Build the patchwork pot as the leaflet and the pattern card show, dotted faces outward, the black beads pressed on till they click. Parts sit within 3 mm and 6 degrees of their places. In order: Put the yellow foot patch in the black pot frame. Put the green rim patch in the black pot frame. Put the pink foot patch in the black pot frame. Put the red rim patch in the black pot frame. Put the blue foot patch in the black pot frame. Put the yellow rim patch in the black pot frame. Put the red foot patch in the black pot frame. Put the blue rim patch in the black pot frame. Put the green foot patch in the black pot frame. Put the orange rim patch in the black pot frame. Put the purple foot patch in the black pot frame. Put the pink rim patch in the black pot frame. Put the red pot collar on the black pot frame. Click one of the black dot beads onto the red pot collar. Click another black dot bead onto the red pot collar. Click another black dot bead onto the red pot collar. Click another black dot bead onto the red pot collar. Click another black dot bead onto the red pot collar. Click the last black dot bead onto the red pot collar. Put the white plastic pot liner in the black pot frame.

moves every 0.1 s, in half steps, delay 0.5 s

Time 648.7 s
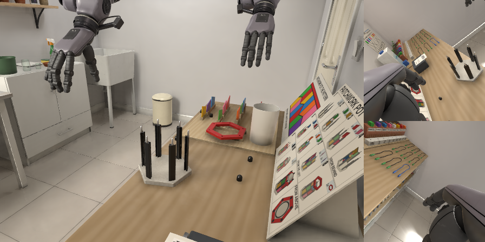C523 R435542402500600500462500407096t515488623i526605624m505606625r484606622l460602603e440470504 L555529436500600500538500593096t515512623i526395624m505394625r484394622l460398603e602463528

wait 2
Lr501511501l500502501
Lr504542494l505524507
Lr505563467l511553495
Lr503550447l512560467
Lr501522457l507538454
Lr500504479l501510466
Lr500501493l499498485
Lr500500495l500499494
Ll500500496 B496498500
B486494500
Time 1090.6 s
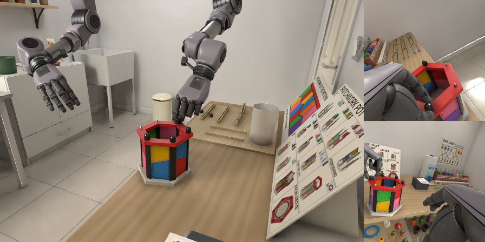C523 R418563422546589499544476413096t515488623i526605624m505606625r484606622l460602603e400506516 L502571412480598507538501592003t515466624i522441625m505455564r488458557l472460552e544487500

hold
hold
L500502502
hold
hold
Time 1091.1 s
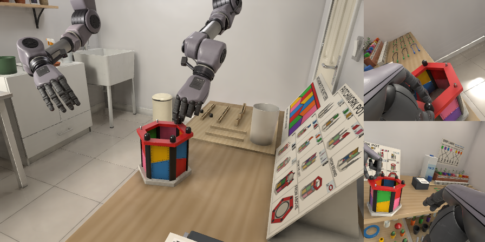C523 R418563422546589499544476413096t515488623i526605624m505606625r484606622l460602603e400506516 L502571412480598507538501592003t515466624i522441625m505455564r488458557l472460552e544487500

hold
L500504502
hold
hold
L500500500
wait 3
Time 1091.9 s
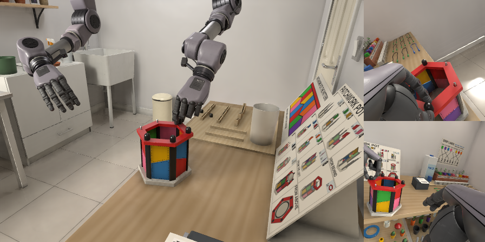C523 R418563422546589499544476413096t515488623i526605624m505606625r484606622l460602603e400506516 L502572412480598507538501592003t515466624i522441625m505455564r488458557l472460552e543488500

hold
hold
hold
hold
hold
hold
hold
L500498500
hold
hold
hold
L500498500
hold
L500498500
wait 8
Lt501497499i500505498
L500498500t500499500i500501500
Lt500501500i500499500
L500498500
Lt500501500i500499500
Lt500501500i500499500
Lt500504500i500496500
Lt500506500i500494500m500501504r500501504l500501503
Lm500500506r500501505l500501504
Lm500500506r500501506l500501505
Lm500500505r500501505l500501504
Lm500501504l500501503
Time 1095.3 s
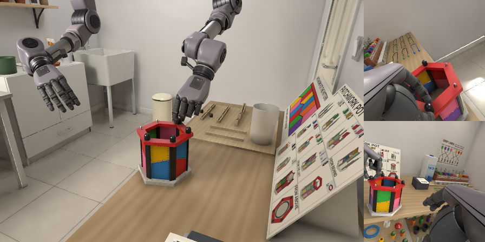C523 R418563422546589499544476413096t515488623i526605624m505606625r484606622l460602603e400506516 L502571412480598507538501592006t515468624i522438626m505455564r488458557l472460552e544487500

Lm500501503l500501502
Lr500500501
hold
hold
L500486500
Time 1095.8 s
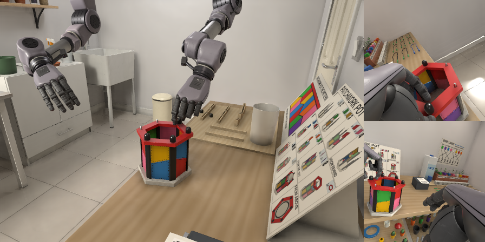C523 R418563422546589499544476413096t515488623i526605624m505606625r484606622l460602603e400506516 L502571412480598507538501592014t515474624i522433626m505456572r489460565l473462558e544487500

L500472500500500498500
L498468502497500488500
L494470504492500479500
L491474511490500475500
L493480517492500475500
L497490512495500484500
L499498506497500494500
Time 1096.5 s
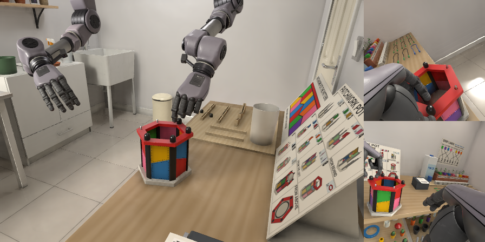C523 R418563422547589499544476413096t515488623i526605624m505606625r484606622l460602603e400506516 L502568412481598507538501592014t515474624i522433626m505457574r489460566l473462559e545486500

L502500500
hold
L500500500
B495500500
B486500500
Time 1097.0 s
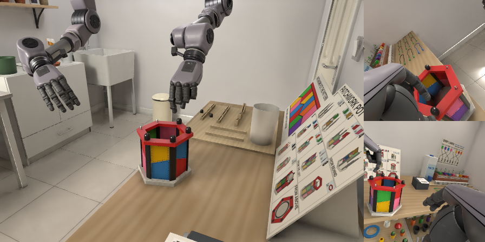C523 R418563422546589499544476413096t515488623i526605624m505606625r484606622l460602603e400506516 L501562415500600500538500592014t515474624i522433626m505457574r489460566l473462559e536488509

B476500500
B466500500
B458500500
B450500500
B443500500
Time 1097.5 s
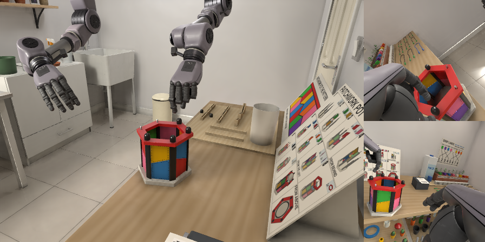C523 R418563422546589498544476413096t515488623i526605624m505606625r484606622l460602603e401506516 L502562415500600500538500592014t515474624i522433626m505457574r489460566l473462559e536488510

B439500500
B434500500
B434500500
B433500500
B435500500
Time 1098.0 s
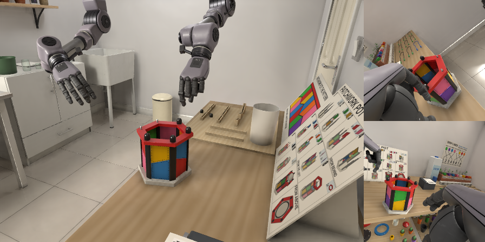C523 R427563443546589499544476413096t515488623i526605624m505606625r484606622l460602603e411506540 L511562437500600500538500592014t515474624i522433626m505457574r489460566l473462559e546488534

B438500500
B441500500
B445500500
B451500500
B460500500
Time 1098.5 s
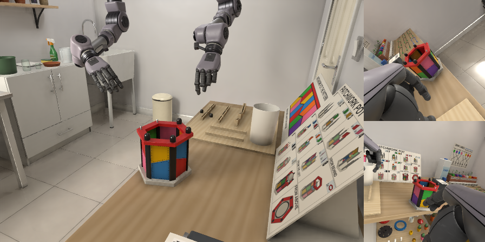C523 R439563474546589499544476413096t515488623i526605624m505606625r484606622l460602603e422506568 L523562467500600500538500592014t515474624i522433626m505457574r489460566l473462559e558488561

B469500500
B478500500
B488500500
hold
hold
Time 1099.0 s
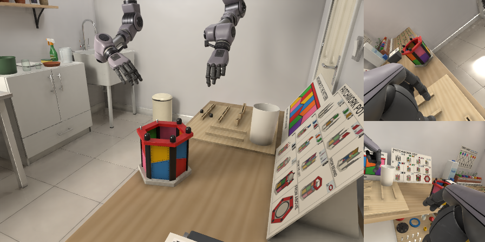C523 R452563503546589499544476413096t515488623i526605624m505606625r484606622l460602603e434506597 L535562496500600500538500592014t515474624i522433626m505457574r489460566l473462559e570488590

hold
hold
hold
hold
L500508500
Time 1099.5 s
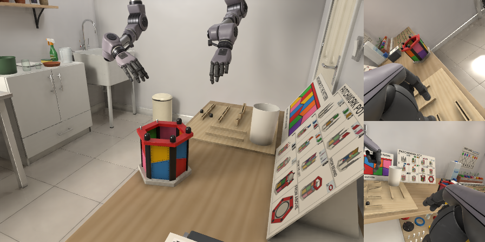C523 R455563513546589498543476413096t515488623i526605624m505606625r484606622l460602603e438506606 L539562506500600500538500592014t515474624i522433626m505457574r489460566l473462559e574488600

L500520500
L500530500
L500538500
L498544500
L498546500
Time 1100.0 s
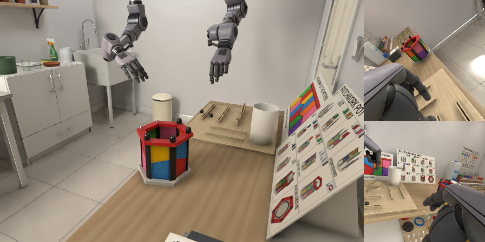C523 R455563512546589499544476413096t515488623i526605624m505606625r484606622l460602603e438506606 L539562505500600500538500592014t515474624i522433626m505457574r489460566l473462559e574488600

L500548502
L502552502
L502552502
L500548500
L498544500
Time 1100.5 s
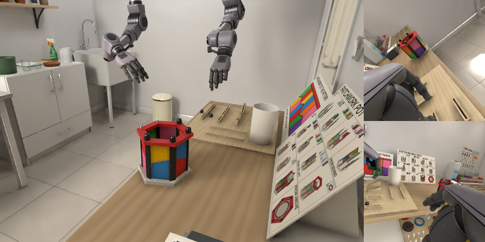C523 R455563512546589499544476413096t515488623i526605624m505606625r484606622l460602603e438506606 L539572505500600500538500592014t515474624i522433626m505457574r489460566l473462559e568492598

L500538500
L502530500
L502522500
L500512500
hold
